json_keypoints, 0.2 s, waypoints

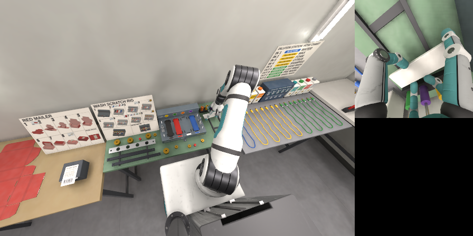R 551 -305 38, 0 0 -100, 100 8 0, 46, tips 0 -31 132, 90 -31 144, 18 26 133, -18 25 133, -91 -29 145. Base. Head -14 54. Camera 14 167 872, 56 -14 -81, -25 -97 0
{"arm": {"points": [550.2, -305.6, 158.0, 517.5, -308.0, 38.0, 583.5, -302.9, 38.1], "thumb": [0.0, -30.8, 132.3], "index": [90.4, -31.0, 144.2], "middle": [17.6, 26.1, 133.5], "ring": [-18.1, 25.3, 132.8], "little": [-90.9, -29.4, 144.7]}, "base": [0.0, 0.0, 0.000], "head": [-0.250, 0.950]}

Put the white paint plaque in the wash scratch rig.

{"arm": {"points": [550.3, -305.9, 164.3, 524.8, -307.6, 44.2, 576.2, -303.6, 44.4], "thumb": [0.0, -23.1, 128.0], "index": [89.5, -29.6, 145.3], "middle": [15.9, 18.0, 129.6], "ring": [-15.1, 18.4, 129.3], "little": [-89.9, -29.6, 145.2]}}
